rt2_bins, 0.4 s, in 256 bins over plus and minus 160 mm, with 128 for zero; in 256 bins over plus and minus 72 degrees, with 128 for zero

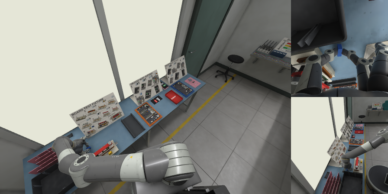R 430 551 39, 11 -22 -97, 99 13 8, 7, tips 0 -16 175, 30 110 168, 0 14 177, -30 110 168. Base. Camera 15 135 1063, 62 -19 -76, -29 -96 0

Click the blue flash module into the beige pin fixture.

0 126 113 166 132 132 161 255 128 128 128 128 120 132 128 128 128 128 120 132 128 128 128
